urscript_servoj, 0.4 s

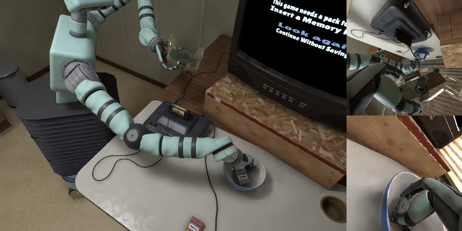R joints 57 66 -7 46 89 -73 -3, 659 -596 30, 2 -4 -100, 100 0 2, 38, tips 11 13 105, 17 64 106, 4 64 106. L joints 136 39 -105 115 -12 -38 20, 511 -179 273, 72 -63 31, 38 72 58, 64, tips 13 -2 105, 18 -79 105, 3 -79 105. Torso joints 103. Camera 318 -981 806, 14 67 -73, 98 -21 0
servoj([0.9991, 1.1488, -0.1195, 0.8028, 1.5497, -1.2696, -0.0574]) # right
rq_move(134) # right
set_thumb([0.011, 0.013, 0.105]) # right
set_index([0.017, 0.064, 0.106]) # right
set_middle([0.004, 0.064, 0.106]) # right
servoj([2.3797, 0.6812, -1.8347, 2.0132, -0.2161, -0.6649, 0.3492]) # left
rq_move(53) # left
set_thumb([0.013, -0.002, 0.105]) # left
set_index([0.018, -0.079, 0.105]) # left
set_middle([0.003, -0.079, 0.105]) # left
set_torso([0.103])

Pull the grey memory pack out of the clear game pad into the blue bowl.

servoj([0.9996, 1.1487, -0.1188, 0.8002, 1.5501, -1.2695, -0.0603]) # right
rq_move(116) # right
set_thumb([0.011, 0.010, 0.105]) # right
set_index([0.016, 0.066, 0.105]) # right
set_middle([0.004, 0.067, 0.106]) # right
servoj([2.3806, 0.6804, -1.8349, 2.0126, -0.2156, -0.6653, 0.3485]) # left
rq_move(100) # left
set_thumb([0.016, -0.038, 0.099]) # left
set_index([0.017, -0.054, 0.104]) # left
set_middle([0.003, -0.066, 0.104]) # left
